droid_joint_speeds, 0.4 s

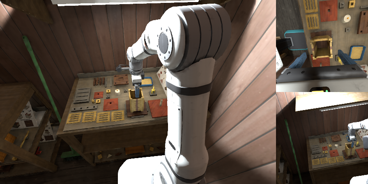R joints -13 17 111 0 52 -80, 517 105 214, 0 1 -100, 100 4 0, 109. Torso joints 530. Head -6 46. Camera 4 142 722, 69 -7 -72, -10 -100 0

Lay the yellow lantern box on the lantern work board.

[0.00, 0.06, 0.06, 0.00, -0.11, 0.00, 0.01, 0.000, 0.00, 0.00]
